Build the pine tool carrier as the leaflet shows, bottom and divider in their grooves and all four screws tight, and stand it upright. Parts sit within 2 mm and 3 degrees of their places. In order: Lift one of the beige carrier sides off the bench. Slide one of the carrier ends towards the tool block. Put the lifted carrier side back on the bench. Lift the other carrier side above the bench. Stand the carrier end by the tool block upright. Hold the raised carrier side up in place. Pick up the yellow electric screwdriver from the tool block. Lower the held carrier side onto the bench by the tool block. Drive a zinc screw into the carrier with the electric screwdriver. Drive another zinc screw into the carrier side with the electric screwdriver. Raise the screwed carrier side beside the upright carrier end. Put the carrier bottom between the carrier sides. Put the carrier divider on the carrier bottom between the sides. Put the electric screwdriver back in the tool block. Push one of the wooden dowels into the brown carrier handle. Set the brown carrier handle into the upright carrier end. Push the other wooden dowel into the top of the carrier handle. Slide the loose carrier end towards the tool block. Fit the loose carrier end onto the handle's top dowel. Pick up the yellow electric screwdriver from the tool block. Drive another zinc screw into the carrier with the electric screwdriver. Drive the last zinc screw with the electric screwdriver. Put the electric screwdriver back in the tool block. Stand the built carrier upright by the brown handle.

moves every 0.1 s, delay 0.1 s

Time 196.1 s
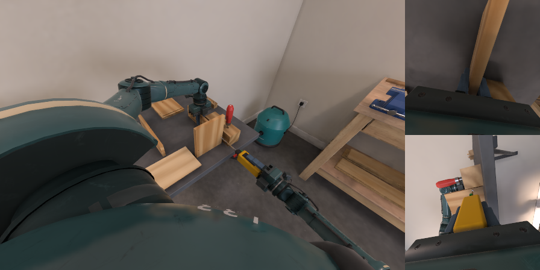C546 R547628339439499579500600501042e594594229 L498636404498600499578502562015e451559349 E543546

R495500507
R494500507
hold
R494500507
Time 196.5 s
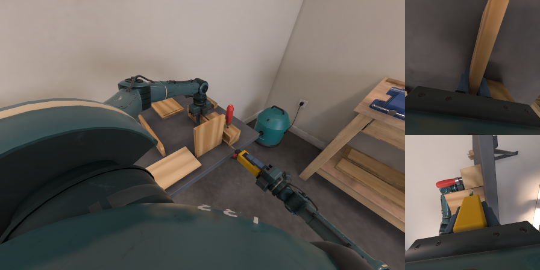C546 R547628340439499579500600501042e594594229 L497636404498600499578502562015e451559349 E543546

R494500508 L500514497499501500500
hold
R493499507498501500500
R493499507
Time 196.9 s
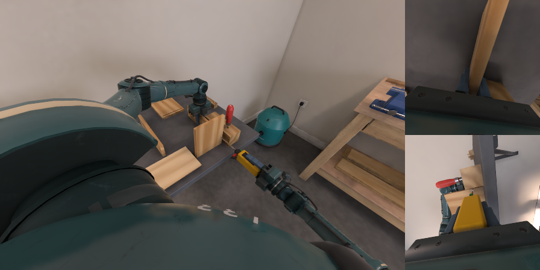C546 R547628340439499579500600501042e594594229 L497636404499600500578501562015e451559349 E543546

hold
R493500508
R493499508 L501515497
R492499508
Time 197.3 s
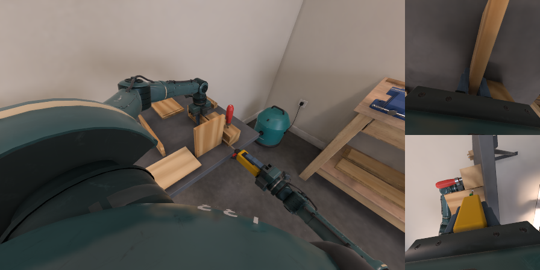C546 R546628340439499579500600501042e593594229 L497636404499600500578501562015e451559349 E543546

R492500507
R491502507
hold
R491501508
